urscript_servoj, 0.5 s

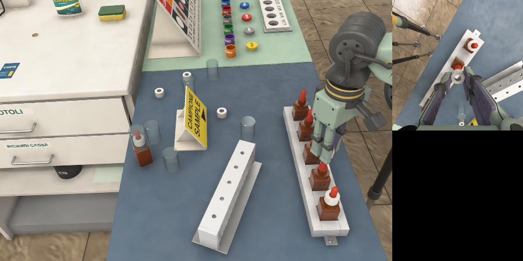R joints -106 111 55 129 51 101 -156, 470 154 151, 0 0 -100, 84 54 0, 25. Torso joints 618. Base. Camera 697 639 715, 5 -70 -71, -100 1 -8
servoj([-1.8451, 1.9396, 0.9562, 2.2473, 0.8931, 1.7668, -2.7290])
rq_move(201)
set_torso([0.618])
set_base([0.000, 0.000, 0.0000])

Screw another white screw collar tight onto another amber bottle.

servoj([-1.8543, 1.9366, 0.9763, 2.2597, 0.8992, 1.7479, -2.7559])
rq_move(207)
